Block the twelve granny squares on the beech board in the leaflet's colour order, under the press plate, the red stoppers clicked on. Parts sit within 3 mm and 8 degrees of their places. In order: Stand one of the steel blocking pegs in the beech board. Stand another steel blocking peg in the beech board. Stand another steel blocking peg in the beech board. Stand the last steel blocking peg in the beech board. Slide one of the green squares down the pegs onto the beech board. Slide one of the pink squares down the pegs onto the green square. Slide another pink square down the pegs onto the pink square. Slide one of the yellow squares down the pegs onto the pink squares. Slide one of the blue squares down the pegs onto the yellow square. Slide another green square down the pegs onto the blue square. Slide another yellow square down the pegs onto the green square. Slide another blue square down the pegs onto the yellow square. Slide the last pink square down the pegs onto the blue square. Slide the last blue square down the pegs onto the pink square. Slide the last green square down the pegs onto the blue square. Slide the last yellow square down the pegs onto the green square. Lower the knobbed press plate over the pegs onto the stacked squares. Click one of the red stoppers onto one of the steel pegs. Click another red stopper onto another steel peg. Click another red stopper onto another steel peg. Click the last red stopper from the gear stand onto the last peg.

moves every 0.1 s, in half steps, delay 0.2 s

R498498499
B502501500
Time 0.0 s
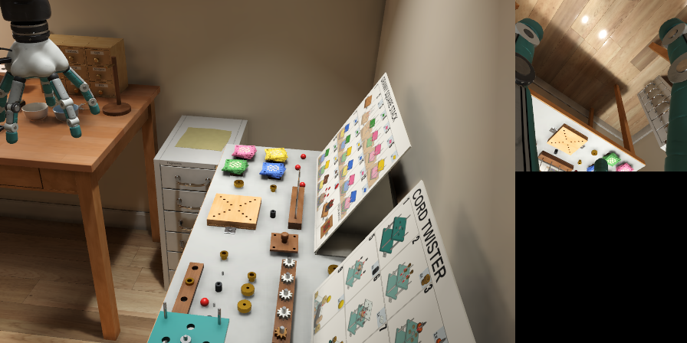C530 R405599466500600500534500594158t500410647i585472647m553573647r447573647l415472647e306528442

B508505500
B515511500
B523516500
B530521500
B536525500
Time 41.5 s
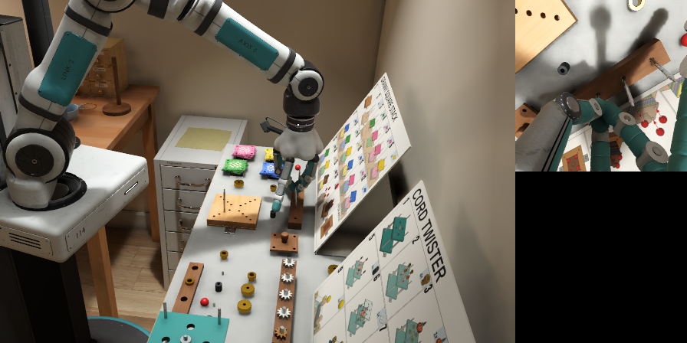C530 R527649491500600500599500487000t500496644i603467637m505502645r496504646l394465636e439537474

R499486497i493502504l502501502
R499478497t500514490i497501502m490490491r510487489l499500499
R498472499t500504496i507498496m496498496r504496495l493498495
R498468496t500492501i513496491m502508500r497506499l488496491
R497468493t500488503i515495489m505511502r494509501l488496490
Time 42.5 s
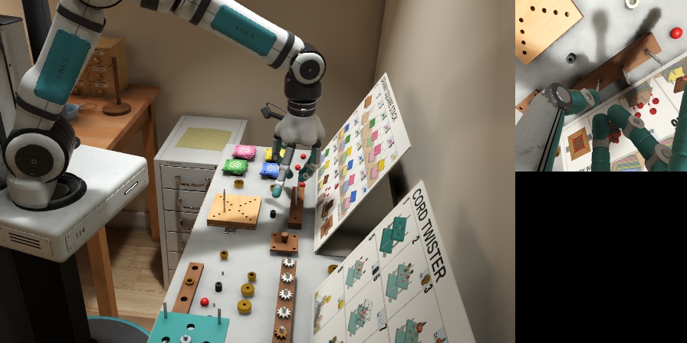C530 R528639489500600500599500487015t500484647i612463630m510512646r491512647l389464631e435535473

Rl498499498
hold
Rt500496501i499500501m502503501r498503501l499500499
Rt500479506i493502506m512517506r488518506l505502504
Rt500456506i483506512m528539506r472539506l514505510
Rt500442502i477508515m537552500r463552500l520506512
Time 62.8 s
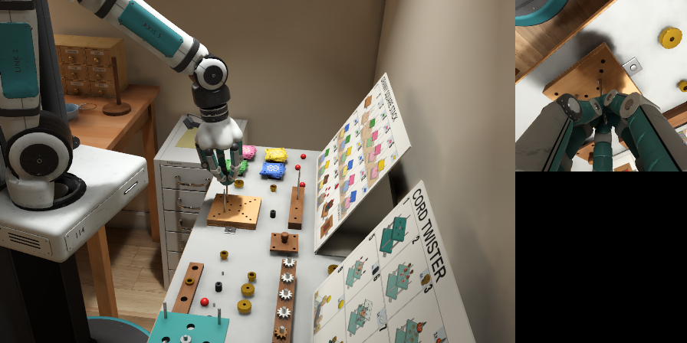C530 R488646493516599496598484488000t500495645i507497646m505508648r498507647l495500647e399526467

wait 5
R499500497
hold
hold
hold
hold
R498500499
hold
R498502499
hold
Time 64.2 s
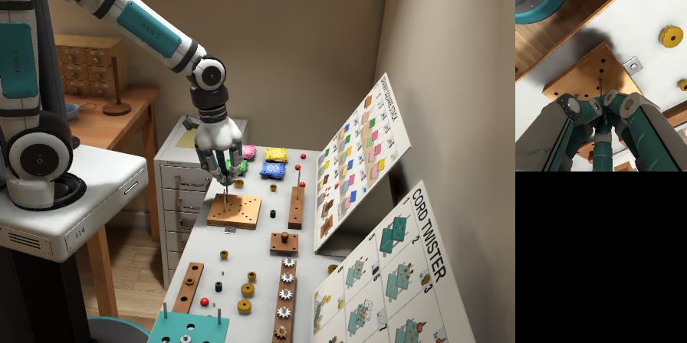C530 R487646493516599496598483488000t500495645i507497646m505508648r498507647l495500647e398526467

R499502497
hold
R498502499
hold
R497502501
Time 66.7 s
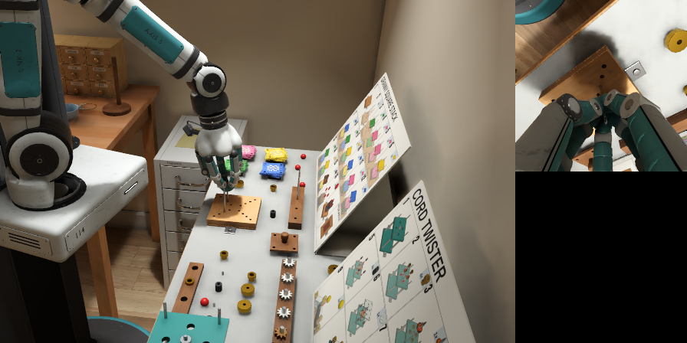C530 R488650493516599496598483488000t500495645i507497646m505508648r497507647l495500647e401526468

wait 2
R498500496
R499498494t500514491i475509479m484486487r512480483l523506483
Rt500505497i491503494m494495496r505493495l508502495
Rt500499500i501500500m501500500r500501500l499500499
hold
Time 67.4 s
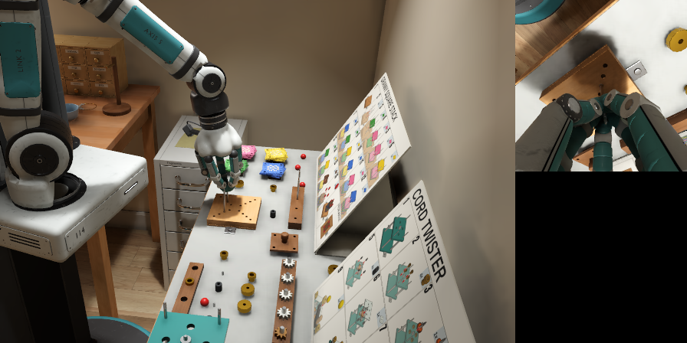C530 R488650493516599496598483488000t500495645i507497646m505509649r497508647l495500647e401526468

Rt500498500i501500500m501501499r499500500l498499499
Rt500494500i504499499m501502498r496502499l494497499
Rt500491501i508498500m503505498r494504499l491495499
Rt500490501i508498500m504505499r494506500l491495500
Rt500494501i505499501r495504500
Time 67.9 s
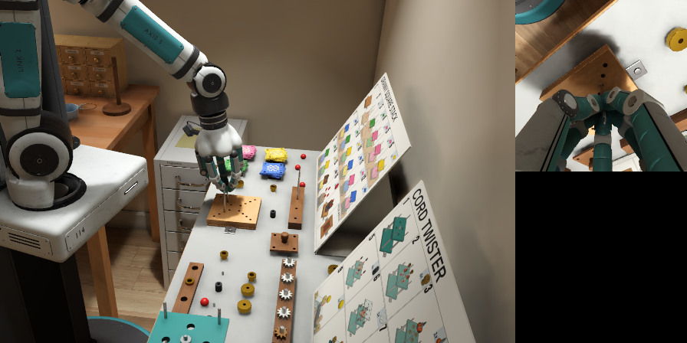C530 R488650493516599496598483488009t500488646i512496646m507511647r494511647l489498646e401526468

Rt500497500m502502500
hold
hold
hold
R499494497
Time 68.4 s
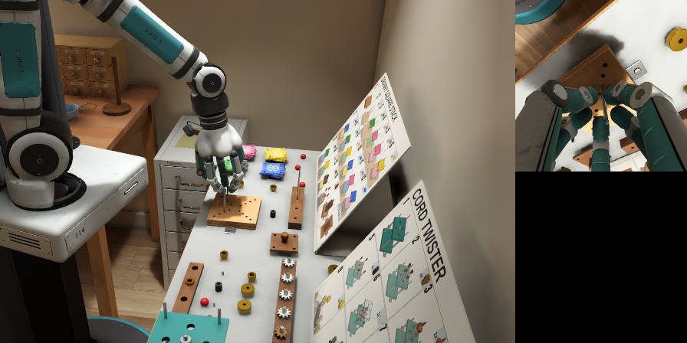C530 R488650493516599496598483488020t500482646i517494647m510515647r489514647l483495647e401526468

R499488497
R501480498
R500474500
R498468499
R500464500
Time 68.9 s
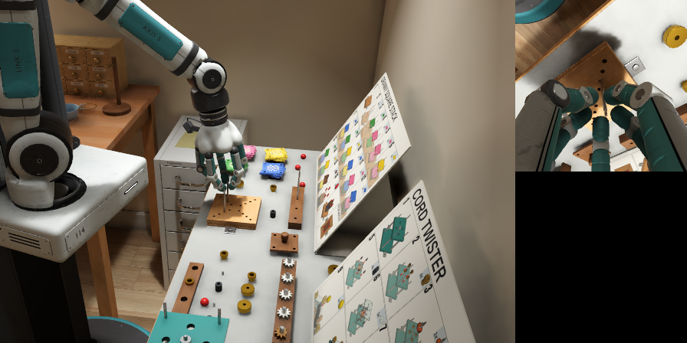C530 R488647492516599496598483488020t500482646i517494647m511515647r489514647l483495647e400526468

R510460499501500503500
R526460500501500506500
R548476502502500508500
R565492505502500508500
R573500508502500508500
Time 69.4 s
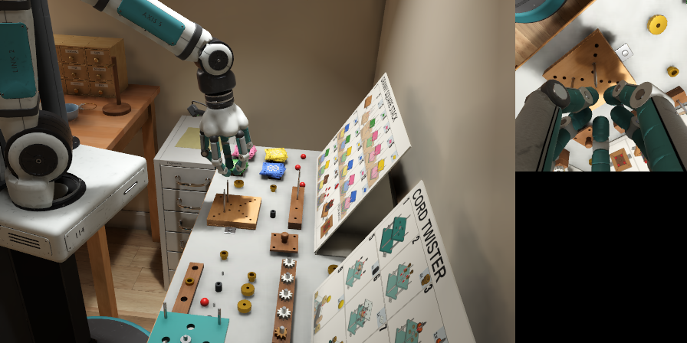C530 R492637493514599497598486487020t500482646i517494647m511515647r489514647l483495647e397526467

R573500508502500508500
R575500509504500509500
R577500508504500509500
R576500510502500508500
R572500509500500507500
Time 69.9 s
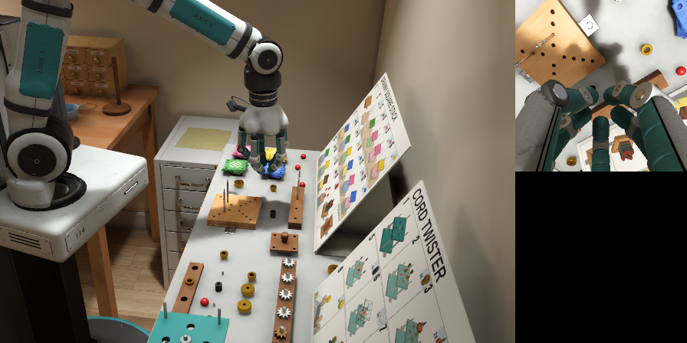C530 R514638496503600500599497487020t500482646i517494647m511515647r489514647l483495647e423530473

R560504509
R550512507
R528522504501500498500
R509528501
R498526499
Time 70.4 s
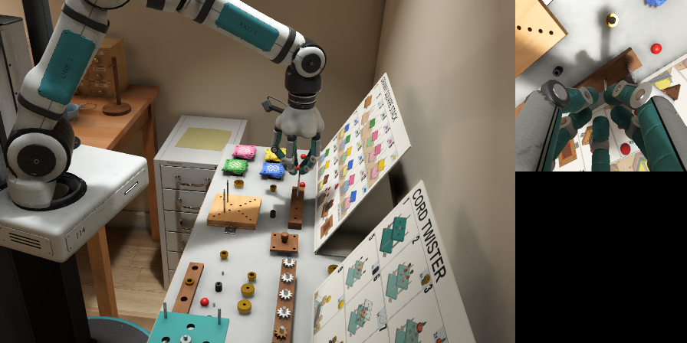C530 R529641498499600500599501487020t500482646i517494647m511515647r489514647l483495647e439537476

R497520501
R498516499
R497514498
R498512496
R498508499
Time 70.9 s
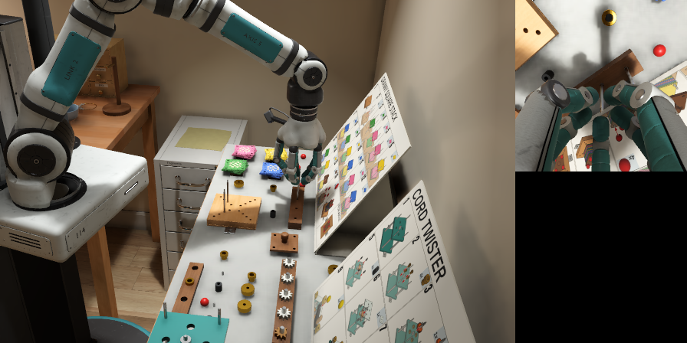C530 R529647498500600500599500487020t500482646i517494647m511515647r489514647l483495647e441538477

R498506499
hold
R498500499
hold
hold
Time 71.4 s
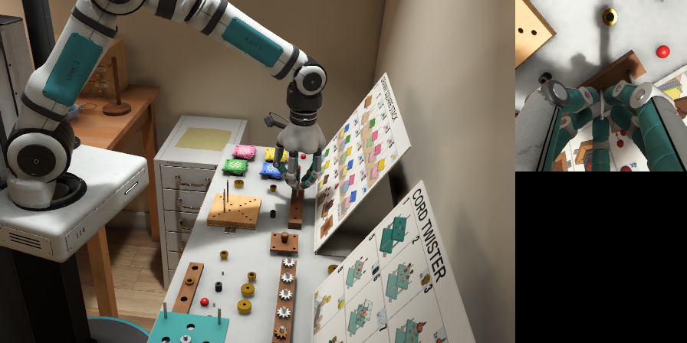C530 R530649498500600500599500487020t500482646i517494647m511515647r489514647l483495647e441539477

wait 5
R496498500t500501500i498501499m499498499r501499499l502500499
R494498501t500504498i493502497m496494497r504495497l506502497
R496498500501498498500t500501500i498501500m499498500r501499500l501500500
Rt500504501i496501501m498497501r502497501l503501501
R498496499i497501501m499498501l502501501
Rt500504500i495501500m497496500r502497500l504501500
Rt500506500i494502500m497495500r503496500l505502500
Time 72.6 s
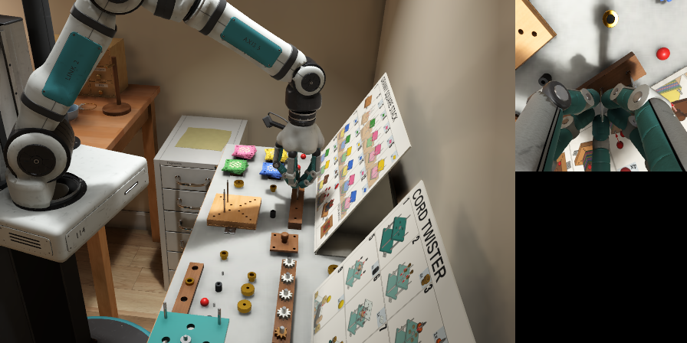C530 R529649498500600500599500488015t500484646i514496647m509512646r491512646l486495646e441538477

Rt500506500i494502500m497496500r503496500l505502500
Ri493503502m496495500r503496500l505502500
Rt500507499i492502501m495493501r505494501l508502502
Rt500507498i493502499r506493501l508502501
Rt500509496i488504495m495491494r505492495l509503494
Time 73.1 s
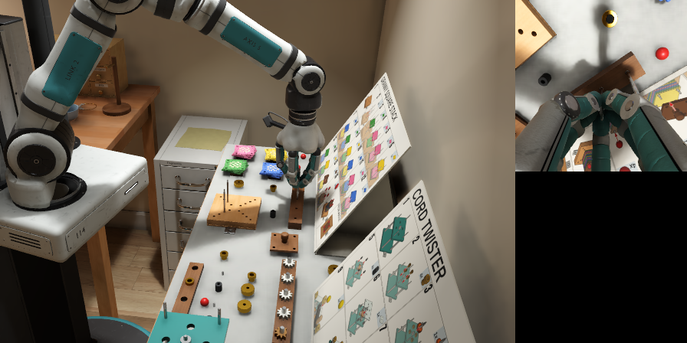C530 R529649498500600500599500488007t500489648i510497650m506510649r493510648l489497648e441538477

Rt500512493i484505492m491486492r508488490l514504490
Rt500513492i480506489m489484489r509486487l517506488
Rm489484491l517505490
Rt500511494r509487490
Rr509488491l516505491
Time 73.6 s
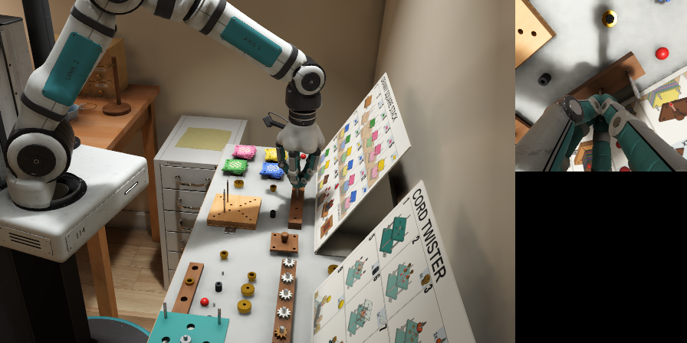C530 R529649498501600500599500488000t500493647i506499650m503507650r495507648l492498649e441538477

hold
R497496498
R498492499
R498490499i481505490m490483490r509489492
R498486499
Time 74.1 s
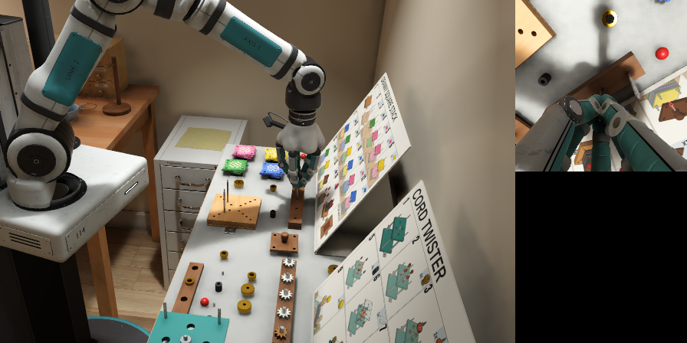C530 R529648498500600500599500488000t500493648i506499650m503506651r495507648l492497650e441538477

R498484499
R498480499m490483489r510490492l515508490
R497480498
R497480498
R498480499
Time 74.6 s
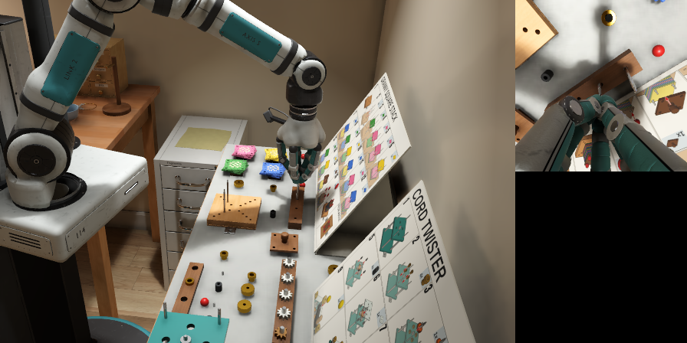C530 R529645498501600500599500488000t500493648i505499650m502507650r494507648l492496650e440537477

R497478498t499512493i482504490m492483490r511491492
R490478496
R479484489
R465490481i482505490m491482489
R457496475
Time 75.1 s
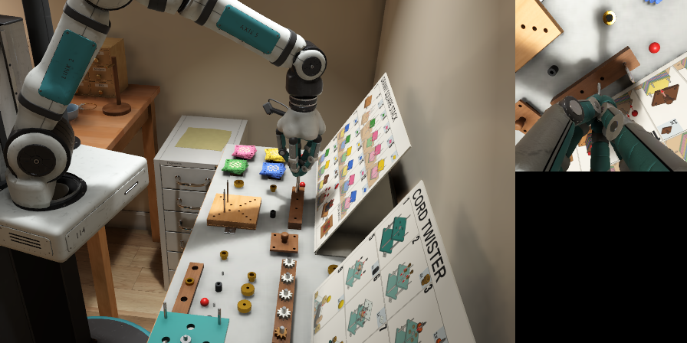C530 R529640498501600500599500488000t500493648i505499650m502506650r494507648l491497650e437536476

R450498474
R447498472m492482489r511492492
R445498471m493483490r511487490l516509490
R445498471
R443498471
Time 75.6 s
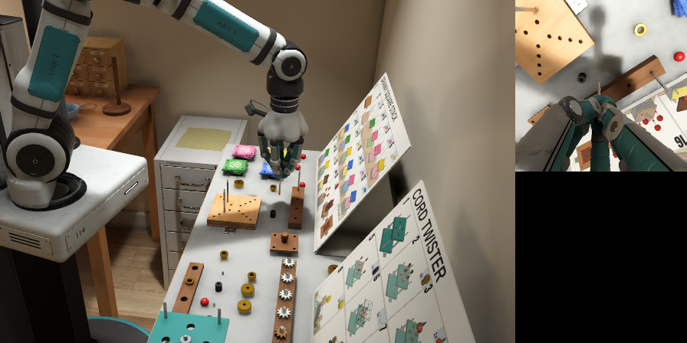C530 R516639491501600500599499488000t500493648i505499650m502506650r493507648l491497650e424531472

R447498472
R450498474m494482490
R454500476
R459502479m495482490
R474510489
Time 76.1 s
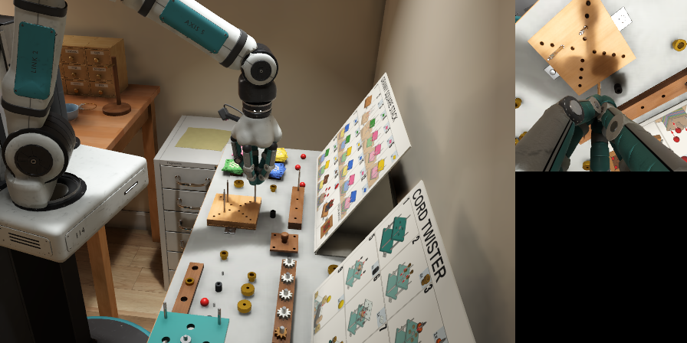C530 R503639484501600501599499488000t500493648i505499650m501506650r493506648l491497650e414528470

R487516494
R497516498
R499512497
R499508497t499513493m496482491r511487490
R499506497
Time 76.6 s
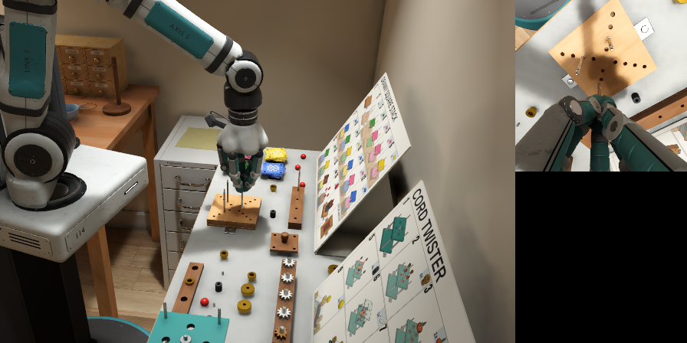C530 R497642482501600500599499488000t500493648i505499650m501506650r493506648l491497650e410527469

R498506499
R498504499t499513493m497482491r510486490l515509491
R498502499t499513492
hold
Rt499513492m498482491
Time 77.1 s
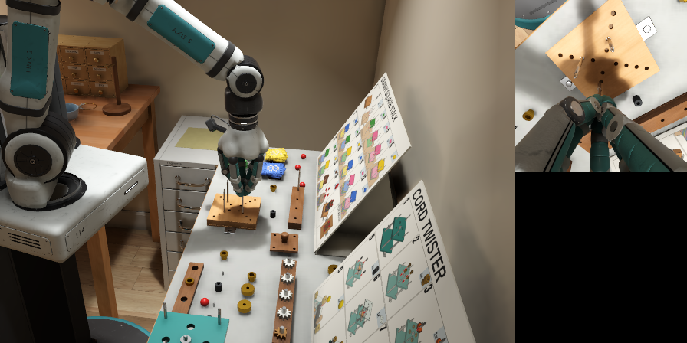C530 R498645482500600500599500488000t500493648i505499650m501506650r493506648l491497650e412528469

Rt499513492
Rt498513492r510486489
Rt499513492m492484491r511486489
Rt499513492
R497500501t499513493
R498500503t499513492r512487489
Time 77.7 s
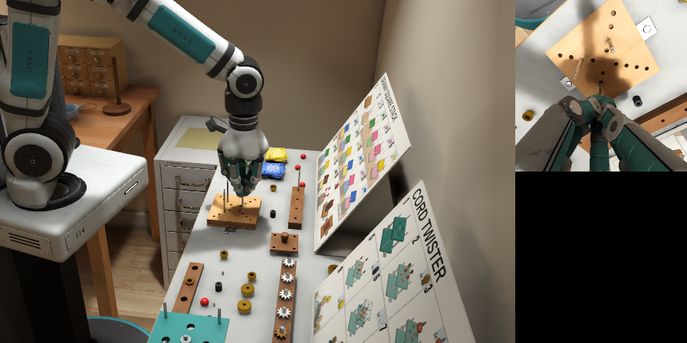C530 R498645482500600500599500488000t500493648i505499650m501506650r493506648l491497650e412528469

R499500502t498513492
R498502499t498513492
Rt498513492m493483490l515508491
R498502499t498513492
Rt498513493l514508491
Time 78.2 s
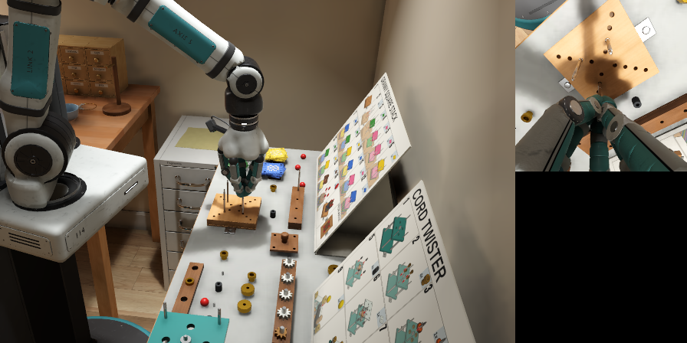C530 R498645482500600500599500488000t500493648i505500649m501507650r493506648l491497650e412528469

R498502499t498512493m492483490
Rt498512493
R498500499t498513493i483504491l514507492
R498500499t498513493
R498502499t498512493i483503491r513486489
